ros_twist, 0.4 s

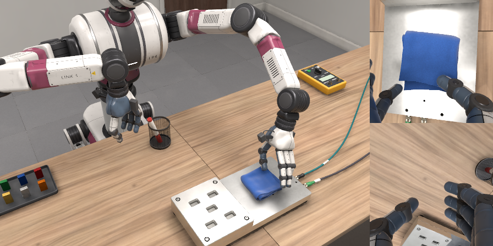R 509 -149 208, 0 1 -100, -57 82 0, 39, tips 0 -29 145, 23 28 147, 0 28 147, -23 27 147. L 779 213 90, 14 -36 -92, -99 3 -16, 89, tips 0 17 143, 23 -89 139, 0 -89 139, -23 -53 146. Camera 1339 -414 920, -68 39 -62, 51 86 -1

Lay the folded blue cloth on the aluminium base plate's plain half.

right_twist: {linear: {x: 0.000, y: 0.000, z: 0.000}, angular: {x: 0.00, y: 0.00, z: 0.00}}
right_gripper: {position: 0.039}
right_thumb: {thumb_x: 0.000, thumb_y: 0.000, thumb_z: 0.000}
right_index: {index_x: 0.000, index_y: 0.000, index_z: 0.000}
right_middle: {middle_x: 0.000, middle_y: 0.000, middle_z: 0.000}
right_ring: {ring_x: 0.000, ring_y: 0.000, ring_z: 0.000}
left_twist: {linear: {x: -0.012, y: 0.003, z: -0.001}, angular: {x: 0.00, y: 0.00, z: 0.00}}
left_gripper: {position: 0.089}
left_thumb: {thumb_x: 0.000, thumb_y: 0.000, thumb_z: 0.000}
left_index: {index_x: 0.000, index_y: 0.000, index_z: 0.000}
left_middle: {middle_x: 0.000, middle_y: 0.000, middle_z: 0.000}
left_ring: {ring_x: 0.000, ring_y: 0.000, ring_z: 0.000}
